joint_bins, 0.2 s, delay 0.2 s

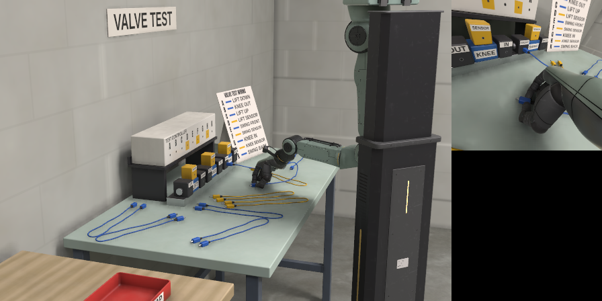R joints -24 -12 104 -4 -48 43, 488 217 -3, 7 42 -91, 99 -15 0, 1, tips 22 41 128, 25 69 131, 8 53 79, -13 49 71. Torso joints 733. Base. Camera -1643 1250 748, 89 -38 -24, -39 -92 -1

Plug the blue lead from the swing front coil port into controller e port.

123 130 139 120 114 139 0 128 128 129 128 129 130 128 129 127 128 130 126 128 128 128 128
